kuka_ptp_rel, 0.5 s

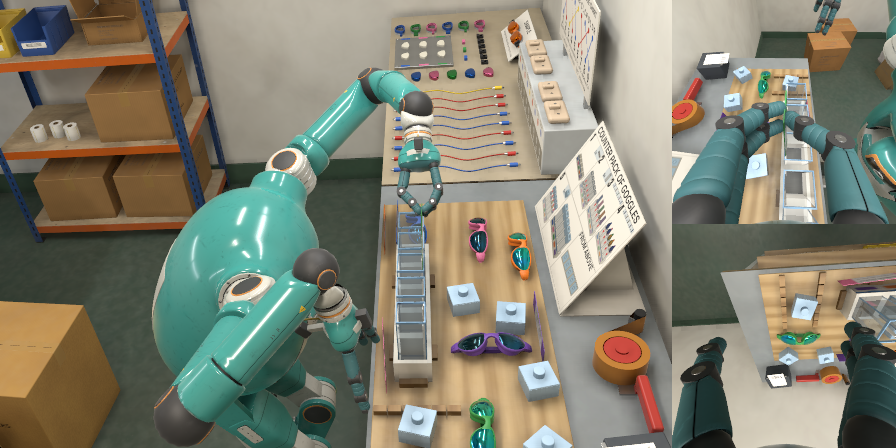R joints 130 127 -62 130 121 -105 -51, 298 -386 268, 25 0 -97, 0 100 0, 126, tips 0 -75 146, 12 74 147, -12 74 147. L joints 122 79 -63 119 -45 49 -114, 397 4 321, 3 -83 -56, -100 0 -5, 0, tips 0 8 145, 12 -6 146, -12 -5 146. Torso joints 407. Base. Camera 421 -1213 1220, -13 79 -60, 99 9 -11

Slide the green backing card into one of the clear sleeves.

R: PTP_REL {A1 0.11, A2 0.00, A3 0.18, A4 -0.12, A5 0.10, A6 -0.18, A7 0.00}
L: PTP_REL {A1 -9.44, A2 2.51, A3 -6.30, A4 9.97, A5 -9.63, A6 -13.45, A7 -1.50}
L: GRIP(0.4)
SET_torso({t1 -0.8})
